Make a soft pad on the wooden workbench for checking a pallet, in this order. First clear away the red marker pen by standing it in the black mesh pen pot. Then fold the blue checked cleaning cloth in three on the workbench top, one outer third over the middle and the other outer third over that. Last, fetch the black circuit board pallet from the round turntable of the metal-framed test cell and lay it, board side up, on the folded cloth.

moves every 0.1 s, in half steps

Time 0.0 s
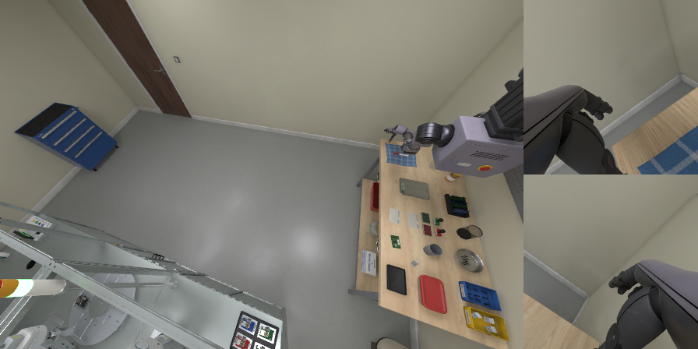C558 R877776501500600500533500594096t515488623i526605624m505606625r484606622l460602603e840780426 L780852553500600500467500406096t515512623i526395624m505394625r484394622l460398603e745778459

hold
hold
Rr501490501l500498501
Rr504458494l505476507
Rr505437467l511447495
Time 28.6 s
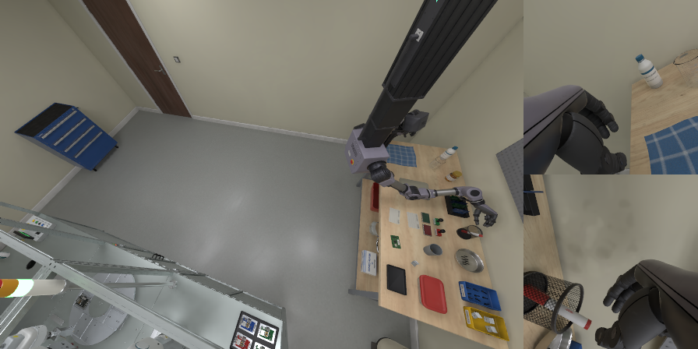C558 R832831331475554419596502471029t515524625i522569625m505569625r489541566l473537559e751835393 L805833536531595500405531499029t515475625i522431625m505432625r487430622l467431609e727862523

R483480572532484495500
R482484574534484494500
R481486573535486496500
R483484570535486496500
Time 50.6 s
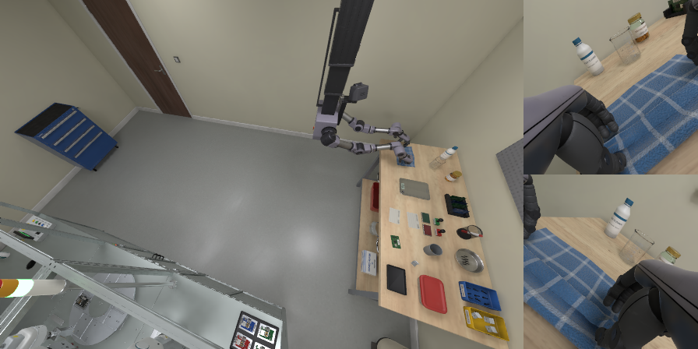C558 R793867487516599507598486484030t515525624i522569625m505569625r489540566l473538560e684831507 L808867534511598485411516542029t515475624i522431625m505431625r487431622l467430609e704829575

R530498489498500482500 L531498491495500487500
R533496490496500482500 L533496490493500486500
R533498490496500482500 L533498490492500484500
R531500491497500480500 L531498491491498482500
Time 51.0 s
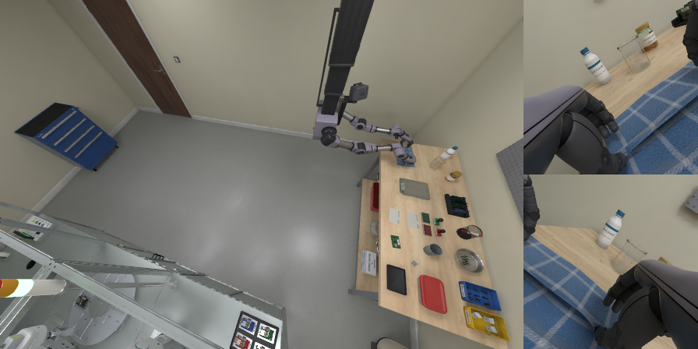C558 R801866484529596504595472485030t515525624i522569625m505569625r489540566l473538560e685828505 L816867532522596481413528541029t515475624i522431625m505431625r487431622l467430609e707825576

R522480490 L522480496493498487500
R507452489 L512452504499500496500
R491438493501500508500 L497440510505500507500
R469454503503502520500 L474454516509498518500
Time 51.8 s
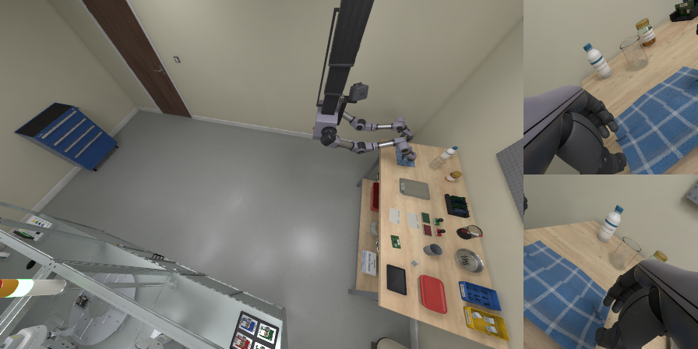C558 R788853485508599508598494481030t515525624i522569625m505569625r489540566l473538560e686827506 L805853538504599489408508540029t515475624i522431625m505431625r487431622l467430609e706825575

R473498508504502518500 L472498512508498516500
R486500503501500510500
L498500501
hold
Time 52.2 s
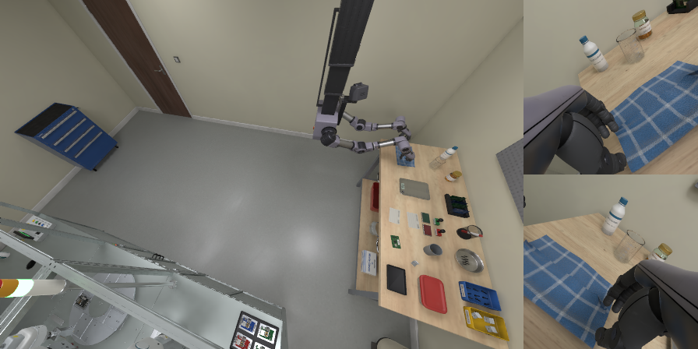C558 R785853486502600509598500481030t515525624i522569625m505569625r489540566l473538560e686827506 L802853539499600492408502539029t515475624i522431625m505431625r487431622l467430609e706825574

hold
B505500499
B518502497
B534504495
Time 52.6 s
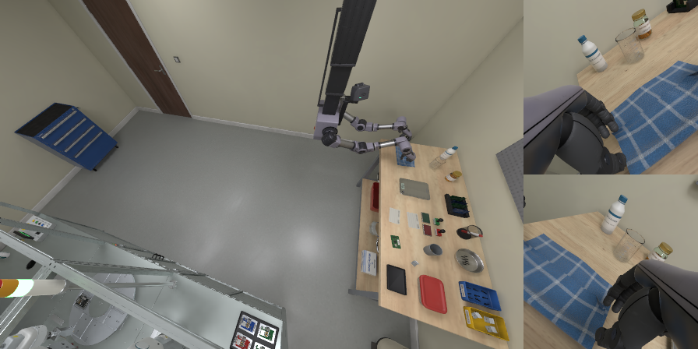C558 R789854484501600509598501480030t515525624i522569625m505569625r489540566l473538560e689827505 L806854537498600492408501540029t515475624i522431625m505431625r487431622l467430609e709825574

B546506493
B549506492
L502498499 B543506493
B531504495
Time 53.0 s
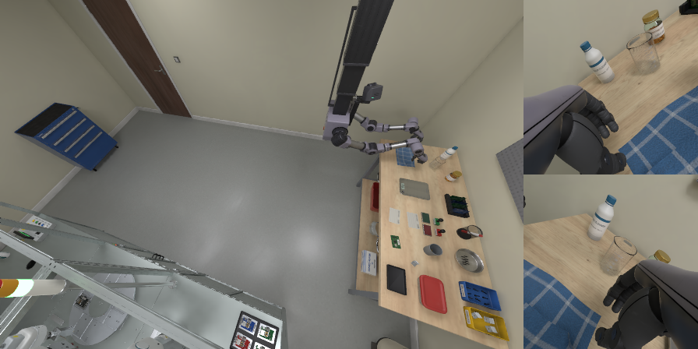C558 R808852477502600509598500478030t515525624i522569625m505569625r489540566l473538560e707827501 L827853530498600492409502541029t515475624i522431625m505431625r487431622l467430609e729825568

R496504501 B513502497
hold
hold
hold
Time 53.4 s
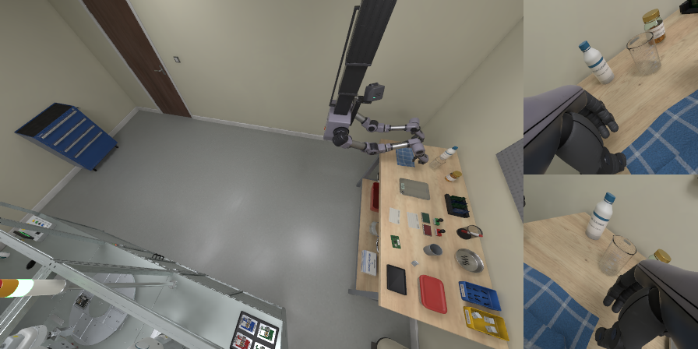C558 R808853476501600509598501478030t515525624i522569625m505569625r489540566l473538560e711827500 L827853529498600492409501542029t515475624i522431625m505431625r487431622l467430609e733825567

hold
hold
hold
hold
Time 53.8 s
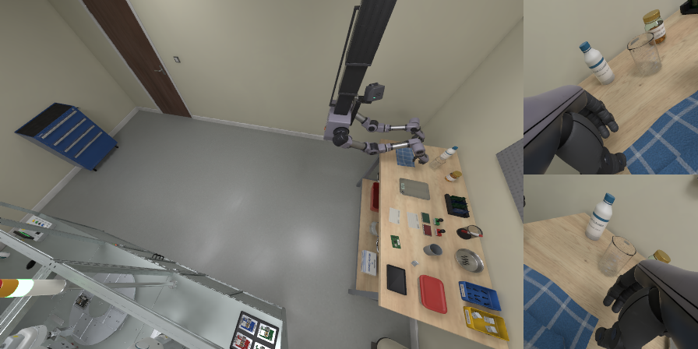C558 R809853476502600509598500478030t515525624i522569625m505569625r489540566l473538560e710827500 L827853529498600492409502542029t515475624i522431625m505431625r487431622l467430609e732825568

hold
R496508512500494500500 L488510496500502500500
R488520526500488500500 L474520492
R480532539500484500500 L460532489501504502500
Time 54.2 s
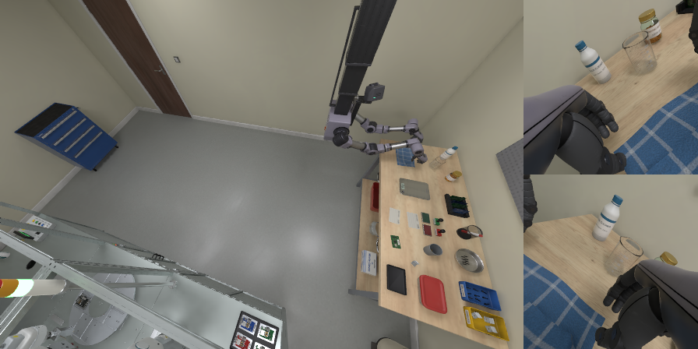C558 R807856480501600509599500484030t515525624i522569625m505569625r489540566l473538560e709829501 L824856528498600492410502543029t515475624i522431625m505431625r487431622l467430609e730829567

R478538546500480500500 L457538486499506504500
R484544538500484500500 L467544491
R490548525500490500500 L478546493501502502500
R496542512500494500500 L488542496
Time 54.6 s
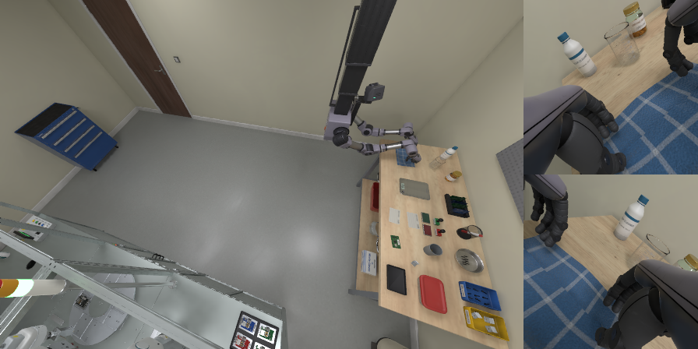C558 R804864487500600509600500494030t515525624i522569625m505569625r489540566l473538560e705836506 L817864526496600492411500545029t515475624i522431625m505431625r487431622l467430609e724836566

R499532503 L497532499500502500500
R502518499 L502518499
R500506500
L500500500
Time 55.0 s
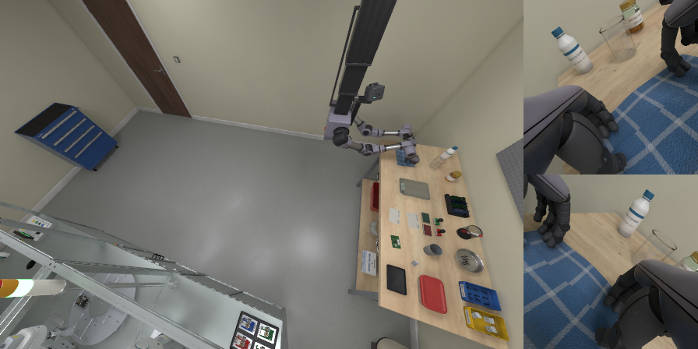C558 R804868487500600509600500495030t515525624i522569625m505569625r489540566l473538560e705837506 L817868526496600492411500546029t515475624i522431625m505431625r487431622l467430609e723837566

hold
hold
L500502500
R500502500
R500504500 L500504500
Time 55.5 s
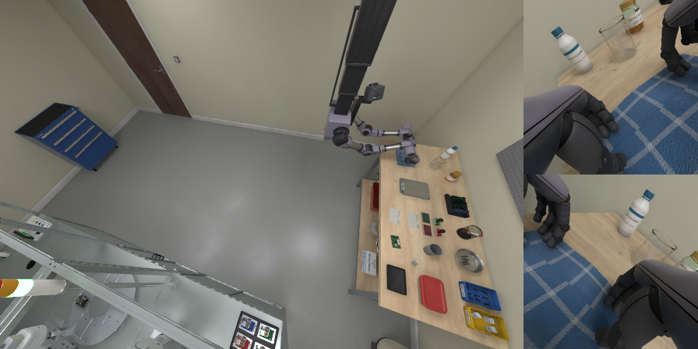C558 R804869487500600509600500495030t515525624i522569625m505569625r489540566l473538560e705837506 L817869526496600492411500546029t515475624i522431625m505431625r487431622l467430609e723837566

R500506500 L500504500
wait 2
R500500500
hold
Rt500498500i500501500m500502500 Lt500502500i500499500m500499500r500498500l500499500
R498502501t500495500i500505500m500506500 L498502501t500505500i500495500m500495500r500495500l499495500
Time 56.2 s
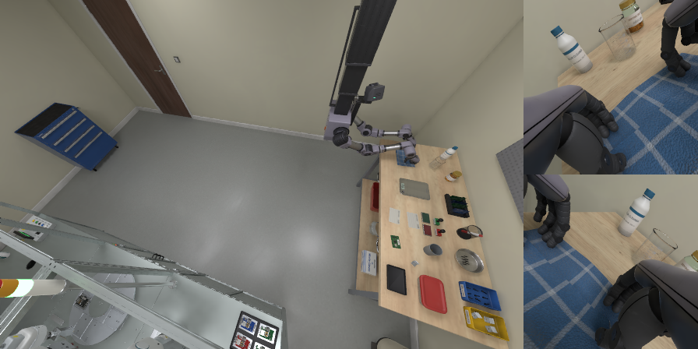C558 R804869487500600509600500495031t515524624i523570625m505570625r489540566l473538560e704837506 L817869526496600492411500546031t515476624i523430625m505430625r487430622l467429609e723838566

R494502502t500492500i501508500m500511500 L494504502t500508500i501492500m500492500r499492500l498492500
R492504503t500490500i501510500m500515500 L492504501t500510500i501490500m500490500r499490500l498492500
R492504503t500490500i501509500m500515499 L492504501t500512500i501491500m500488500r499491500l499494500
R494504502m500512499 L494506502t500511500m500489500l499495500
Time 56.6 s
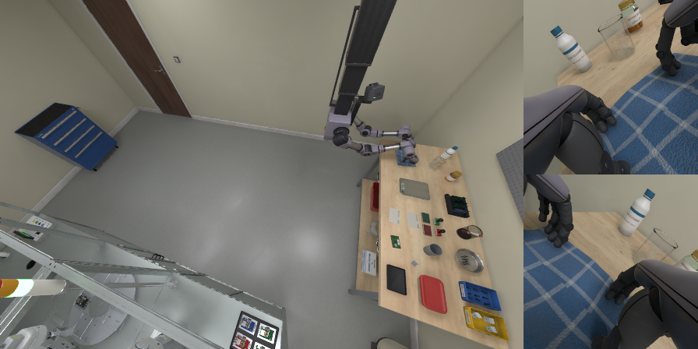C558 R803869488501600509600500495053t515514624i524581625m505583625r489540566l473538560e703839507 L816870526496600492411500546050t515485624i523420626m505421625r486419622l465420609e722839566

R494504502t500495500m500508500 L494504502t500509500m500491500l499496500
R492504503t500496500 L492504503t500507500
R491504503t500496500m500498501 L491504503m500496501
R491504503m500495501 L491506503
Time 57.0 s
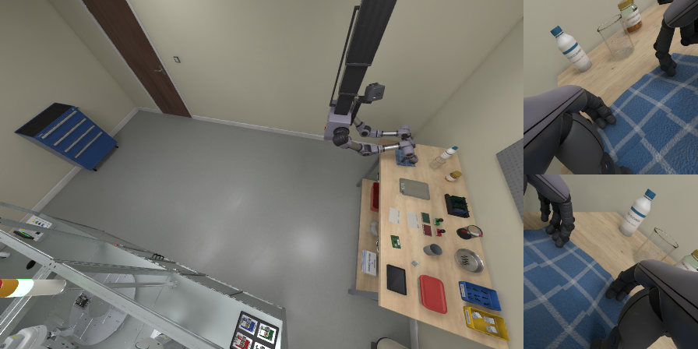C558 R802869488501600509600500495061t515510624i524583625m505589625r489540566l473538560e703840507 L815870527496600492411500546063t516493624i524417625m505413625r486417622l464417609e721840566

R492506503t500504500i500498500m500499501 L492506503t499496500i500502500m500500501r500503500l501503500
R494506500t500510500i500496500m500498500r500500498l500500498 Lt500489500i500504500m500503500r500505500l501504500
Rt500513499i500495500m500497500r500500497 Lt500487500i500505500m500505500
Rt500510499i500496500m500496500r500500497l500500497 Lt500489500i500504500l500502500
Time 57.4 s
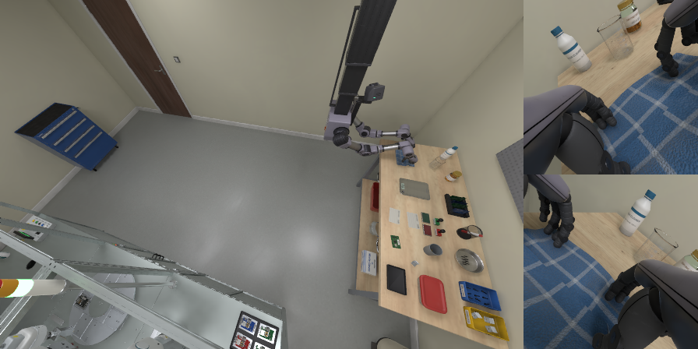C558 R801869488501600509600500495048t515519624i523579625m505587625r489540564l473538558e702840508 L814869527496600492411500546051t515485624i523422626m505415625r486421622l465420609e720841566

Ri500497500m500496501r500500497 L496506501t500493499i500503499m500505500r500503500l501503500
Rt500502500m500496500r500500497l500500498 Li500503500m500505500r500504500l501505500
Rt500499501i500498500r500500497l500500498 Lt500499500r500505500l501505500
Rr500501499l500501498 Lm500504500
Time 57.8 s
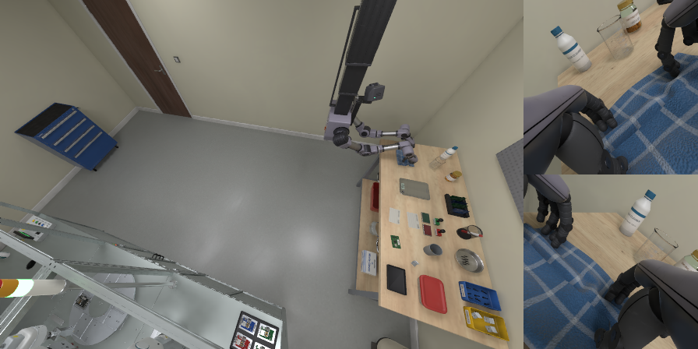C558 R801870488501600509600499495042t515523624i523576625m505584625r489540560l473538555e702841508 L814870527496600492411500546043t515480624i523425625m505419625r487426622l466426609e720841566

Rl500501500 Lr500503500l500502500
Ri500499500m500498501r500501502 Li500501500m500503500l500502500
Rr500500502l500500502 Lr500502500
Rr500500502 Ll500502500
Ri500499500l500499502 Li500501500r500502500
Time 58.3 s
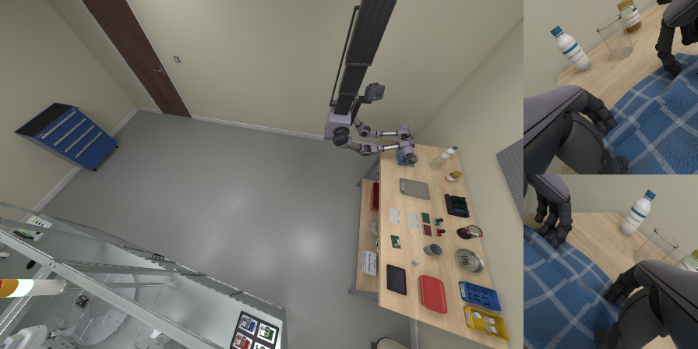C558 R801869488501600509600500495041t515522624i523575625m505583625r489541562l473538556e702840508 L814870527496600492411500546041t515480624i523426625m505422625r487429622l467428609e720841566

R498504501501500508500r500500501 L500502500503500508500
R502502499502500516500r500500501 L502500499507500514500m500502500l500501500
R506500498501498521500 L508500497508502516500
R507502495500498519500t500493500i500504500m500496500r500499503l500500502 L509502497508502516500t500504500i500496500m500500501r499492500l498492500
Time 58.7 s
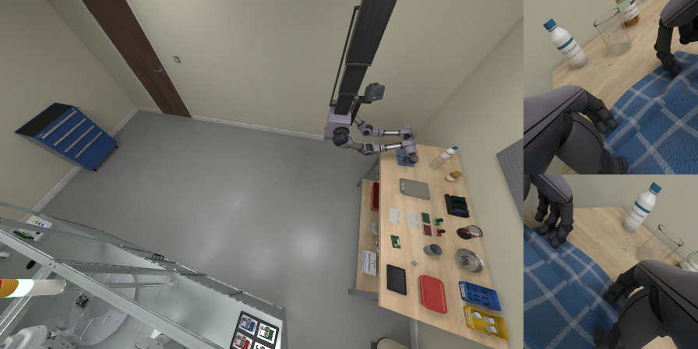C558 R802869488492599509600509495041t515522624i523574625m505581625r489541563l473538558e706835506 L815869526488599496412491546040t515480624i523427625m505424624r487430622l467429609e725835566

R511504494500500513500t500490500i501508500m500500501 L511502496t500508500i501492500m500494501l498489500
R513506495t500490500i501508500m500503501 L513504495501500504500t500509500i501490500m500491502r499491500l498492500
R513506495m500506501 L513506495t500506500i501491500m500490501r499493500l499495500
R515506495i500504500m500507501 L515506495i501493500m500489501
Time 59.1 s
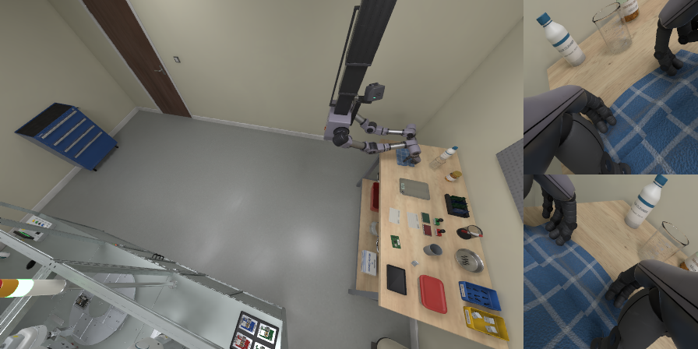C558 R804869487487599509599514496052t515512624i523580625m505578624r489540566l473538559e710828503 L817869526484599498412487546052t515488624i524419625m505422624r486421622l465419609e730828566

R515506495i500504500m500508501 L514506497i501495500r500496500
R511506494 L512506498m500491502r500497499
R505506496i500503500m500507502 L506506498r500499499
Rm500507502 Li500501500
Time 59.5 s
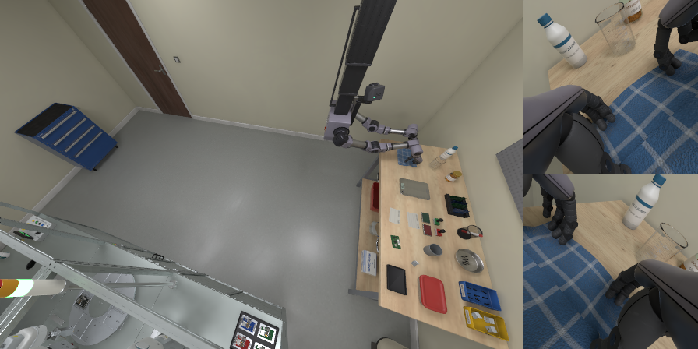C558 R808868486487599509599513496057t515510624i524584625m505582624r489540566l473538559e712823501 L821868525484599498412487546059t515490624i524414625m505417625r486416621l464417609e732824566

Li500503500r500501500
Ri500499500
R498506501t500502500m500502501 L498506501t500498500i500501500m500497501r500501501l500501500
R498490501t500505500i500495500m500496501 L498494501t500495500i500504500m500503501r500505500l501505500
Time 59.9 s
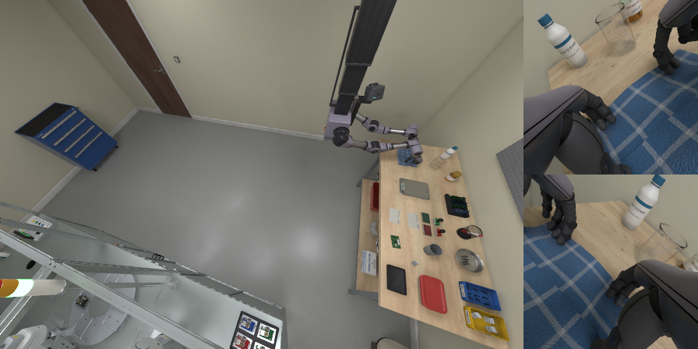C558 R808868486487599509599513495057t515511624i524584625m505582625r489540566l473538559e712823501 L821868525484599498412487546058t515489624i524416625m505417625r486417622l464417609e732824566

R497472499t500509500i499492500m500492500 L498476501t500491500i499507500m500508501r501508500l502508500
R502458489500506494500t500511500i499490500m500489500 L506458506499496496500t500490500i499510500m500512500r501510500l502509500
R504452475500512487500t500510500i499490500m500495500 L515450514497494491500t500490500i499510500m500511499r500505500l501504500
R504456469499514485500t500503500i500495500m500495500 L521456522493492487500t500497500i500505500m500505500r500505500l501504500
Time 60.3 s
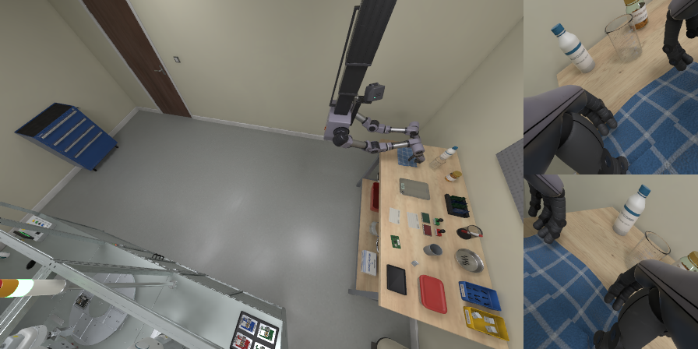C558 R808862484490599509599510492038t515521624i523575625m505573625r489540566l473538559e712824501 L822862526486599497411489545039t515480624i523425625m505426626r487426622l466426609e732824566

R504464471499514485500t500503500i500496500 L521464524493492486500t500498500i500504500m500503500r500504500l501504500
R504474475498514488500t500502499m500497499 L518470521493492487500m500501500
R502482482499510492500t499500500i500499500m500499500 L514480514497494491500t500494499i500504499m500502499
R500490489500504494500t500501500i500499500 L507488508498498494500t500499500i500501500m500501500
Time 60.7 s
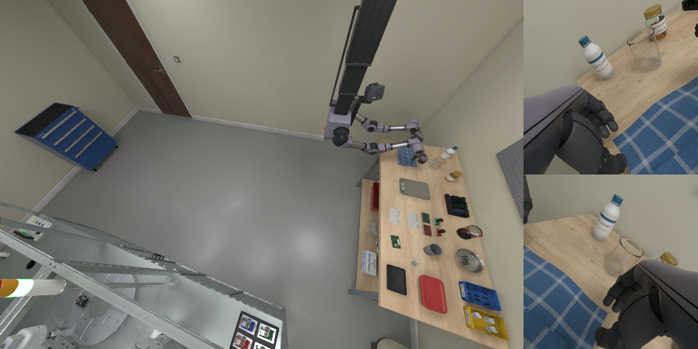C558 R809854478502600509598500482030t515525624i522569625m505569625r489540566l473538559e710827500 L826854530497600492408500540029t515475624i522431625m505431625r487431622l467430609e732827568

R501496496t500505499i500497499m500498499r500500499l500500499 Lt500498500i500501500m500501500
Rt501500500i500499500m500499500r500501500l500500501 Lt500501500i500499500m500500501
Rt500499500i500501500l500500501 L500502500t500501500
Rm500501501
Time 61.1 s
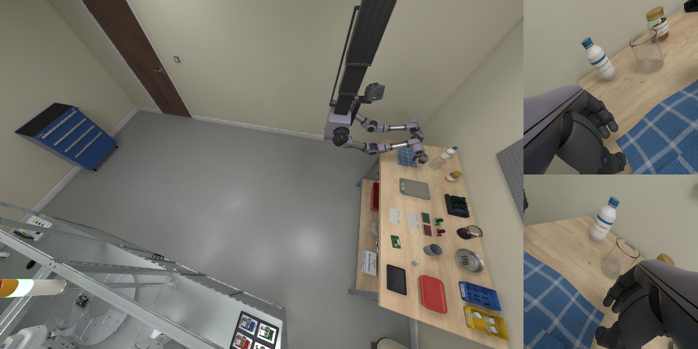C558 R809854478503600509598499481028t515525624i522569625m505568625r489541566l473538560e710828500 L827854531498600491408501540029t515475624i522431625m505431626r487431622l467430609e732827568

B506501502
Rr500499500l500500499 Lm500500499 B515501504
B519502505
B513501503
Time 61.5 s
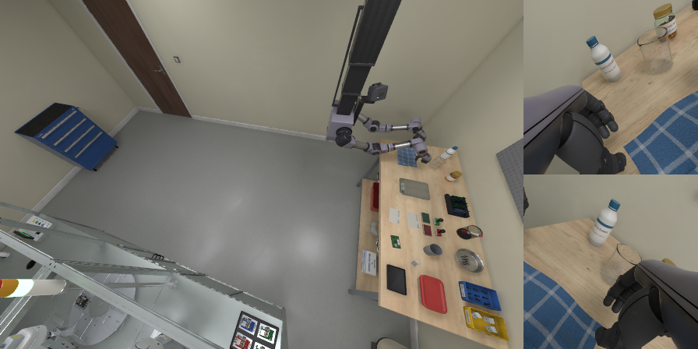C558 R815854478503600509598498482029t515525624i522569625m505569626r489540566l473538559e715828500 L832854531498600491408501539029t515475624i522431625m505432625r487431622l467430609e737827568

hold
hold
hold
hold
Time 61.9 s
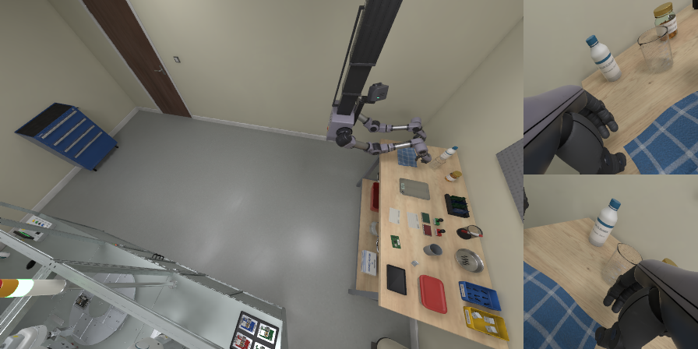C558 R816854478503600509598499483029t515525624i522569625m505569626r489540566l473538559e717828500 L833854531498600491408501539029t515475624i522431625m505431625r487431622l467430609e738827568

hold
hold
hold
hold
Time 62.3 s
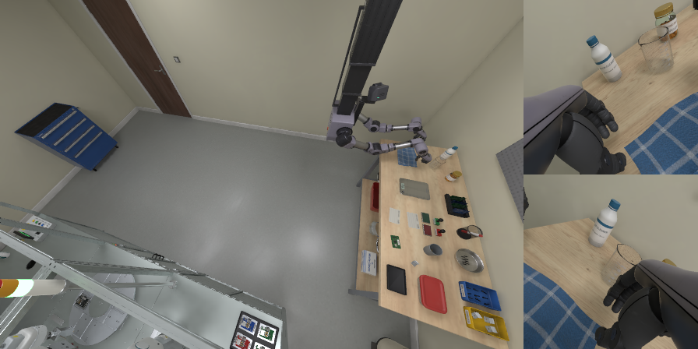C558 R816854478503600509598499483029t515525624i522569625m505569626r489540566l473538559e717828500 L833854531498600491408501539029t515475624i522431625m505431625r487431622l467430609e738827568

hold
R506518498 L505516490
R510538499501502502500 L508534480501500502500
R509552497499504503500 L508550476501502502500
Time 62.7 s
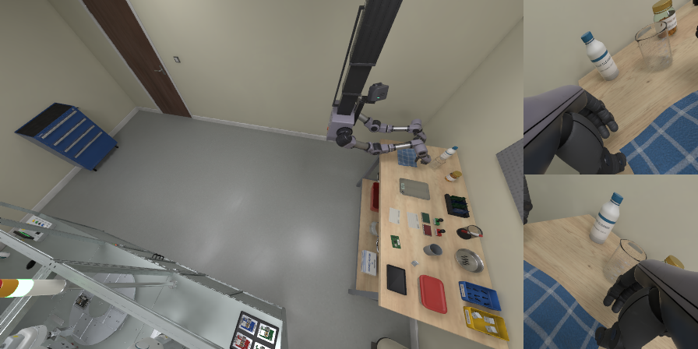C558 R817858478502600509598499482029t515525624i522569625m505569626r489540566l473538559e717827499 L834858529497600492408500539029t515475624i522431625m505431625r487431622l467430609e738826567

R509554497 L509556478
R506548500 L504550488
R502538499 L501538496
R500522500 L500522500
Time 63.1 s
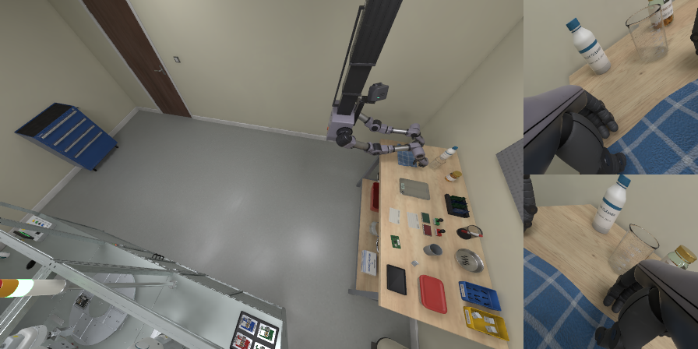C558 R819868478502600508598500481029t515525624i522569625m505569626r489540566l473538559e717828499 L835868526497600492408500540029t515475624i522431625m505431625r487431622l467430609e739824567

hold
hold
hold
R500502500 L500502500
R500504500 L500506500
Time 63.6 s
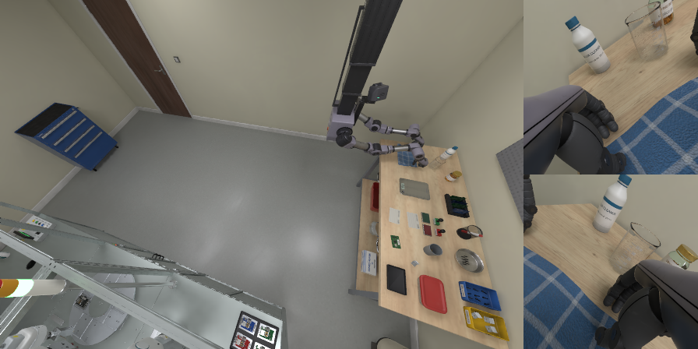C558 R819869478502600508598500481029t515525624i522569625m505569626r489540566l473538559e716828499 L835869526497600492408500539029t515475624i522431625m505431625r487431622l467430609e738825567

R500506500 L500508500
R500508500 L500508500
R498508501 L500508500
Lm500499501
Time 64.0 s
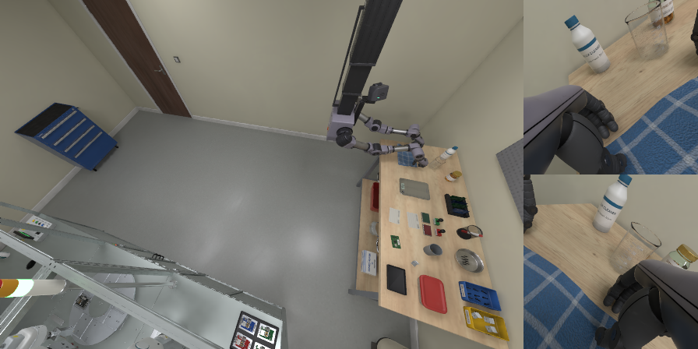C558 R819870478503600508598499481029t515525624i522569625m505568625r489540566l473538559e716828499 L835870526497600492408501539030t515476624i522431625m505432625r487431622l467430609e738825567

R496508501
hold
Rt500500501m500502501 Lt500498501
Rt500502500i500497500m500498500 Lt500497500i500502500m500502500r500503500l501503500
Rt500504500i500496500m500496500 Lt500495500i500503500m500504500r500505500l501505500
Rt500505500i500496500 Lt500494499i500503500m500505500r500505500l501505500
Ri500496500m500496500 Lt500494500i500503501m500504501r500505500l501505500
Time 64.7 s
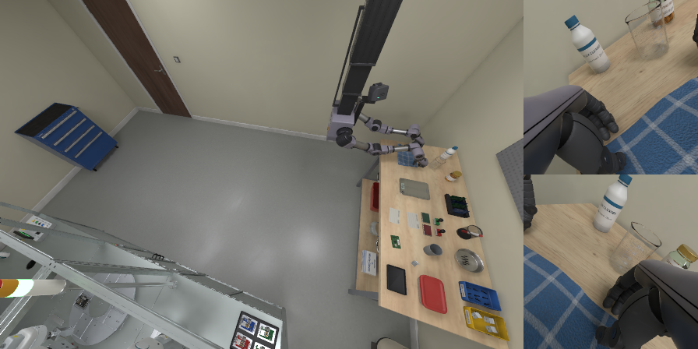C558 R819870478502600508598499481024t515526624i522566625m505565625r489540566l473538559e716828499 L835870526497600492408500539025t515474625i522433625m505435625r488435622l468434609e739824567

Rt500504500i500496500m500496500 Li500503500m500504500r500505500l501505500
Rt500505500i500496500m500496500 Lt500496500i500505500m500505500r500505500l501506500
Ri500496500m500496500 L494508502501500502500t500495500i499506500m500505500r500505500l501506500
Rt500505500i500496500m500496500 Lt500495500m500505500r500505500l501506500
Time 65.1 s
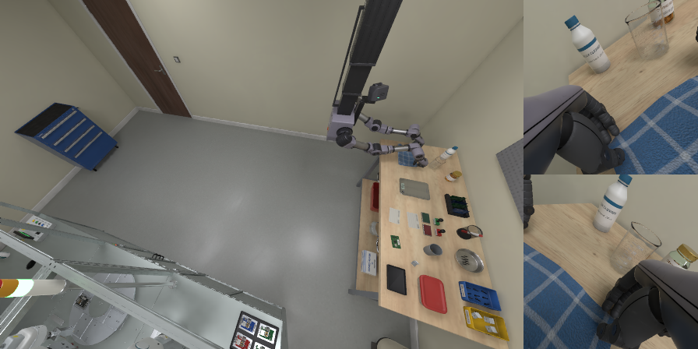C558 R819870478502600508598500481015t515531625i522561625m505560625r489540566l473538559e716828499 L835870526497600492408500539014t515469625i522439625m505441625r488442622l470442610e739824567

R498508501t500505500i500495500m500496500 L496510499t500495500i499505500m500505500r500505500l501506500
Rt500506500i500495500m500496500 Lt500495500i499506500m500505500r500505500l501506500
Rt500506500i500495500m500496500 Lt500494500i499506500m500505500r500505500l501506500
Rt500506499i500495500m500496500 L496508501t500494499i499506499m500505500r500505500
